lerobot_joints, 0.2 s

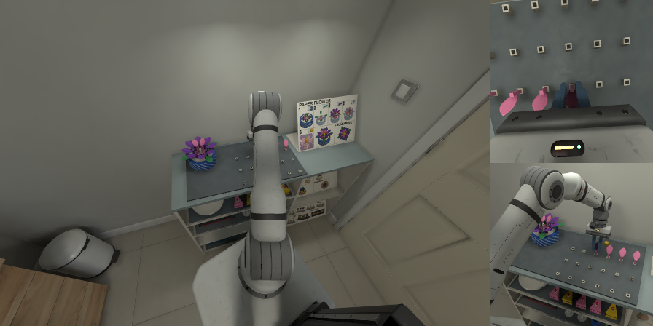R joints 31 54 73 -5 70 -13, 565 -324 64, -29 9 -95, 28 96 0, 18. Torso joints 513. Camera -8 109 724, 58 -35 -73, -51 -86 0
{"j1.pos": 31.0, "j2.pos": 53.9, "j3.pos": 72.7, "j4.pos": -4.6, "j5.pos": 70.4, "j6.pos": -12.7, "grip.pos": 16, "t1.pos": 512.8}

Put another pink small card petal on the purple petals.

{"j1.pos": 31.0, "j2.pos": 54.3, "j3.pos": 72.9, "j4.pos": -4.6, "j5.pos": 69.9, "j6.pos": -12.6, "grip.pos": 0, "t1.pos": 512.8}
